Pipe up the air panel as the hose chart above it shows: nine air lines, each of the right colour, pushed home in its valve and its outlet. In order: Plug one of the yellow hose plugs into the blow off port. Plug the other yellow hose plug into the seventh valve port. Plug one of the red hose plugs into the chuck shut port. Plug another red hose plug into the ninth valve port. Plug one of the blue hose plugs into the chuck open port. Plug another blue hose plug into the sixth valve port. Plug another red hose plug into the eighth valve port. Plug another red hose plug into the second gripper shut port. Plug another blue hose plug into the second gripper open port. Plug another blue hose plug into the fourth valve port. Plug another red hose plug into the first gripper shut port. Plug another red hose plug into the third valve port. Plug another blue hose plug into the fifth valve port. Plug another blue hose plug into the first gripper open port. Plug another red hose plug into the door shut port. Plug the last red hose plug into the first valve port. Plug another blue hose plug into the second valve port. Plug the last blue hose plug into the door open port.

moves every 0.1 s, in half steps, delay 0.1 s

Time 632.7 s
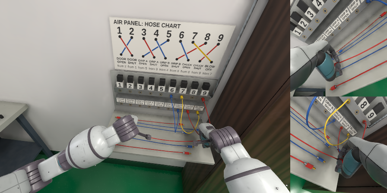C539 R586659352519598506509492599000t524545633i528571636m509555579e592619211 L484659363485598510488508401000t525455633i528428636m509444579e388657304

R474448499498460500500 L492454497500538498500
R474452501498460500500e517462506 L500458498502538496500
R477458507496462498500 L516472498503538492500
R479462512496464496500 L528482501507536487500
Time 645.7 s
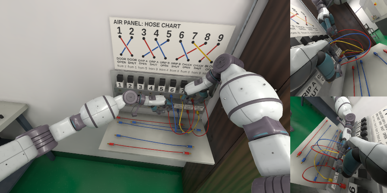C539 R570617383521596516404518523000t524545633i528572636m509555579e576581264 L538646393559579513420560497003t524458633i526424636m509446592e391632330

R518536538492502499500 L417492461e407500482
R516534534494502499500 L416494447e399500475
R511528525494502499500 L418498435498500500500e396498471
R508518515 L422500432498496500500e398492469
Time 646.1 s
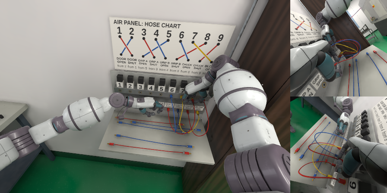C539 R573624391521597509404518523000t524545633i528572636m509555579e564576276 L521645385559579513420560497003t524458633i526425636m509446592e372631327

R503506508 L429506441496490502500
R502504502 L438510450495484507500
R500502500500500498500 L450516463491476509500
L459518474491470511500
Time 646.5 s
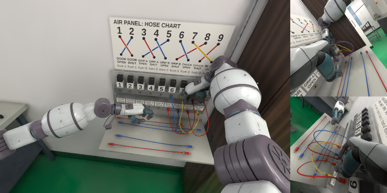C539 R574626392521597509405519523000t524545633i528572636m509555579e559574280 L506646373556581516419558488003t524458633i526425636m509446592e353629320

L462520480491466511500
L460518482491464511500
L458520482491462513500
L458520482491462513500
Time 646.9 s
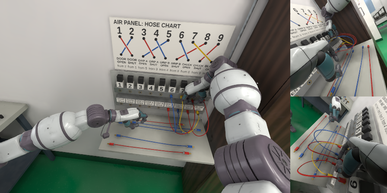C539 R574626392522597508405519523000t524545633i528572636m509555579e559574280 L498650370545587523421550465003t524458633i526425636m509446592e347637311

L458520482491462513500
L458520482491462513500
L460520484491462513500
L460522484490462515500
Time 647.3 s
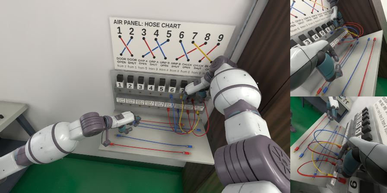C539 R574626392522597508405519523000t524545633i528572636m509555579e559574280 L488654366531591527430541442003t524458633i526425636m509446592e349647300

L458522482490462515500
L460520482492462515500
L460522482492462515500
L460522484490464515500
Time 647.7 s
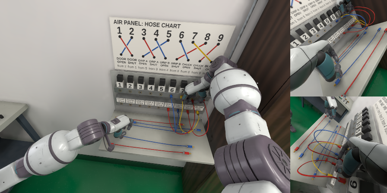C539 R574626392522597508405519523000t524545633i528572636m509555579e559574280 L479658363516595526445531422003t524458633i526425636m509446592e353655292

L460522484490464515500
L460522484490462515500
L460524482490462515500
L460524484490464515500
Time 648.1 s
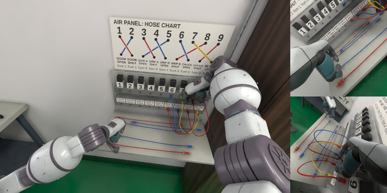C539 R574626392522597508405519523000t524545633i528572636m509555579e559574280 L469663360501598522465521409003t524458633i526425636m509446592e359660287

L460522484490466515500
L464520486490468515500
L473516489491474513500
L483512494495482509500
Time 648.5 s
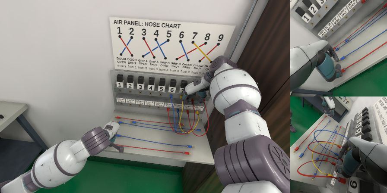C539 R574626392522597508405519523000t524545633i528572636m509555579e559574280 L461667356489598514487513402003t524458633i526425636m509446592e365664284

L492506497497490506500
hold
hold
hold
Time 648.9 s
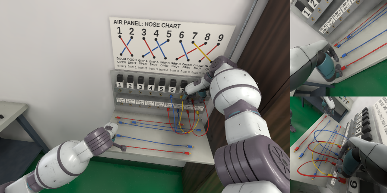C539 R574626392522597508405519523000t524545633i528572636m509555579e559574280 L459668356485598512493511401003t524458633i526425636m509446592e367665284

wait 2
R500496504
R499494506
R499494508
R501498506
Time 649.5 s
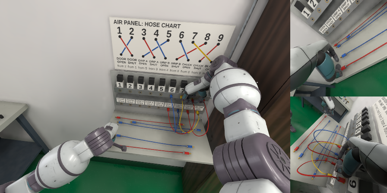C539 R574625393522597508405519523000t524545633i528572636m509555579e558573281 L459668356485598511492510401003t524458633i526425636m509446592e368665284

hold
R500498502
R500496502
R500494502
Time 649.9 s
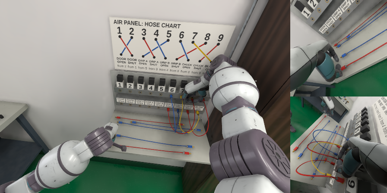C539 R574625393522597508405519523000t524545633i528572636m509555579e556572282 L459668355485598511492510401003t524458633i526425636m509446592e368665284

R500494502
R500496502
R500500500
R498502500
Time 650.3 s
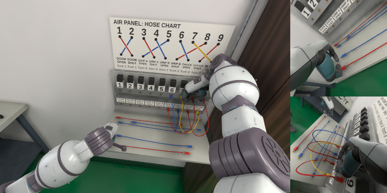C539 R574624394522597508405519523000t524545633i528572636m509555579e556571283 L459668356485598511492510401003t524458633i526425636m509446592e368665284

R498508502
R498510502
R500510502
R500508500
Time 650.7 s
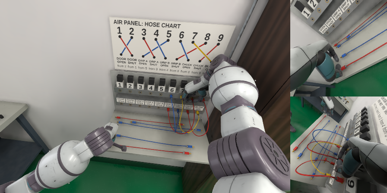C539 R574625394522597508405519523000t525545633i528571635m509555579e555571283 L459668356485598511492510401003t524458633i526425636m509446592e368665284

R500502502
R500498502
R500492504
R500492502t500507498i500493497m500501499
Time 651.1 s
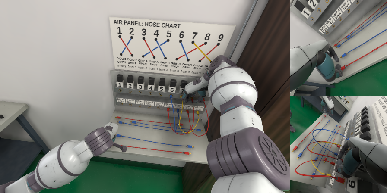C539 R574626394522597508405519523000t525545633i528571635m509555579e555571283 L459668355485598511492510401003t524458633i526425636m509446592e368665284

R500494502t500506498i500494497
Rt500507497i500493496
Rt501508496i502492495
hold
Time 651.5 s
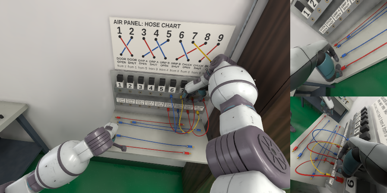C539 R574625394522597508405519523000t524545633i527572636m509556578e554570284 L459668355485598511492510401003t524458633i526425636m509446592e368665284

hold
Ri501492496
hold
hold
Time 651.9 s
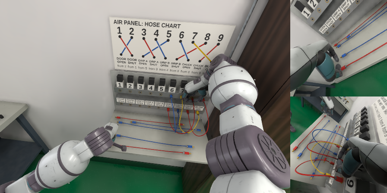C539 R574625394522597508405519523000t525545633i528571636m509556578e554570284 L459668356485598511492510401003t524458633i526425636m509446592e368665284

R500500502502500500500t501513493i502487493m500499501
R501498506504500500500t502516491i503484490
R501496508508498499500t502517491
R499492508514496498500i503483490
